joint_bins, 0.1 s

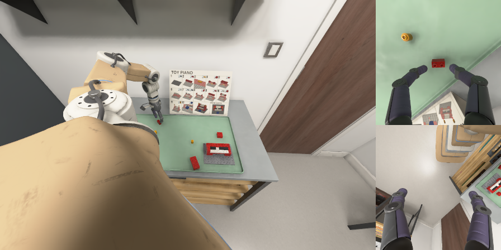R joints 150 27 -103 114 -83 54 84, 282 -200 420, 0 0 -100, 0 100 0, 126, tips 0 -74 146, 0 74 147. L joints 86 86 -116 64 -61 12 -10, 218 686 47, 0 0 -100, -13 99 0, 46, tips 0 31 146, 0 -31 147. Torso joints 562. Base. Head 58 46. Camera 59 71 613, 37 59 -72, 84 -54 0

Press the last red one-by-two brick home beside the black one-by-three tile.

128 128 128 128 128 128 128 255 128 128 128 128 128 128 128 128 128 129 128 128 128 92 128 128 128 128 128 128 128 128 128 128 128 128
